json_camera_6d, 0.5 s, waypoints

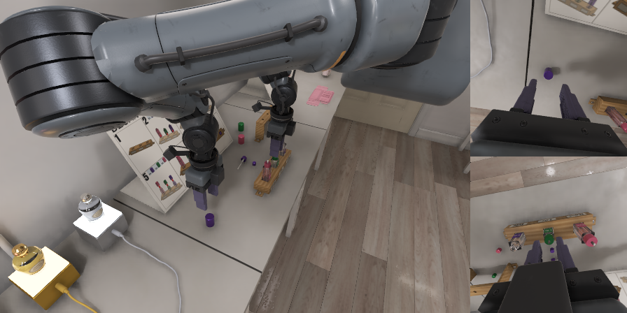R 138 -22 876, -1 77 63, -45 56 -69, 30. L -73 109 693, 0 77 64, 46 -57 68, 46. Camera 1440, 0 -77 -64
{"right": {"position": [0.138, -0.022, 0.876], "rotation": [0.895, 0.291, -0.339, -0.447, 0.564, -0.694], "gripper": 0.030}, "left": {"position": [-0.073, 0.109, 0.693], "rotation": [-0.889, -0.296, 0.350, 0.459, -0.568, 0.683], "gripper": 0.046}}

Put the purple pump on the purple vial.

{"right": {"position": [0.125, -0.049, 0.870], "rotation": [0.960, 0.239, -0.147, -0.260, 0.559, -0.788], "gripper": 0.030}, "left": {"position": [-0.073, 0.109, 0.693], "rotation": [-0.889, -0.296, 0.350, 0.459, -0.568, 0.683], "gripper": 0.046}}
